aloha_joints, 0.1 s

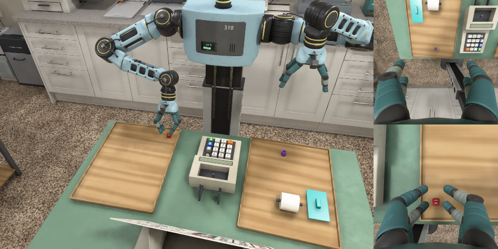R joints 46 65 -89 142 23 -77 172, 340 -180 62, 42 2 -91, 4 -100 0, 28, tips 19 -22 131, 19 22 131, -19 22 131, -19 -22 131. L joints 102 77 -70 120 -70 116 -42, 357 313 370, 0 0 -100, 0 -100 0, 112, tips 19 66 131, 19 -66 131, -19 -66 131, -19 66 131. Torso joints 795. Base. Camera 1225 159 909, -73 -20 -66, -24 97 -4
[1.788, 1.337, -1.227, 2.091, -1.225, 2.016, -0.728, 1.00, 0.019, 0.066, 0.131, 0.019, -0.066, 0.131, -0.019, -0.066, 0.131, -0.019, 0.066, 0.131, 0.807, 1.140, -1.552, 2.480, 0.398, -1.342, 3.010, 0.25, 0.019, -0.022, 0.131, 0.019, 0.022, 0.131, -0.019, 0.022, 0.131, -0.019, -0.022, 0.131, 0.795, 0.000, 0.000, 0.000]

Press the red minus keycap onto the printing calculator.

[1.788, 1.337, -1.227, 2.091, -1.225, 2.016, -0.728, 1.00, 0.019, 0.066, 0.131, 0.019, -0.066, 0.131, -0.019, -0.066, 0.131, -0.019, 0.066, 0.131, 0.800, 1.136, -1.557, 2.472, 0.387, -1.337, 3.012, 0.25, 0.019, -0.022, 0.131, 0.019, 0.022, 0.131, -0.019, 0.022, 0.131, -0.019, -0.022, 0.131, 0.795, 0.000, 0.000, 0.000]
